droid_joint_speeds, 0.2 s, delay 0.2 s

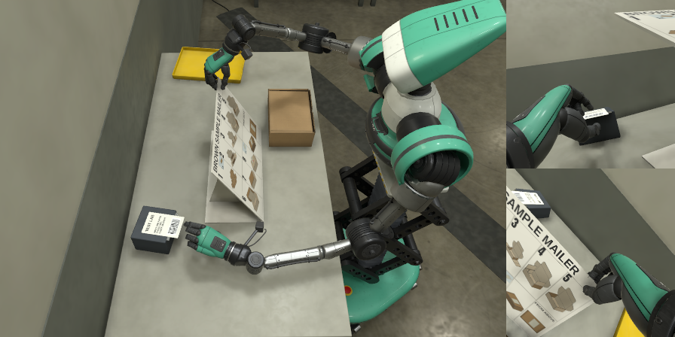R joints 75 50 -46 93 65 -87 21, 574 -252 253, -6 0 -100, 98 20 -6, 0, tips 16 38 124, 21 54 126, 5 51 124, -12 48 121, -27 51 109. L joints 28 11 3 67 109 -36 -76, 679 194 86, 65 -61 -45, -58 -1 -82, 17, tips 15 -25 124, 15 -69 126, 6 -44 74, -10 -41 66, -21 -40 60. Torso joints 292. Base. Camera 546 893 1208, -5 -63 -77, -100 8 0

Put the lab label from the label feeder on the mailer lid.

[0.00, 0.00, 0.00, 0.00, 0.00, 0.00, 0.00, 1.00, 0.000, 0.000, 0.000, 0.000, 0.000, 0.000, 0.000, 0.000, 0.000, 0.000, 0.000, 0.000, 0.000, 0.000, 0.000, 0.32, -0.10, 0.05, -0.48, 0.04, -0.08, -0.24, 0.92, 0.000, 0.007, 0.009, -0.002, -0.003, 0.004, 0.000, 0.000, 0.004, 0.000, 0.005, 0.000, -0.001, 0.005, 0.000, 0.000, 0.000, 0.000, 0.00]
